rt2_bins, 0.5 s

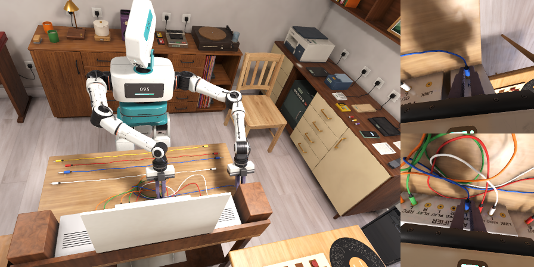R 631 37 54, 42 0 -91, 0 100 0, 13. L 656 451 55, 42 9 -90, 2 99 10, 13. Base. Camera 1222 -79 1151, -65 27 -71, 23 96 16

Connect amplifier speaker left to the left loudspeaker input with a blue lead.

0 137 129 127 128 128 128 255 137 128 128 128 128 128 255 128 128 128
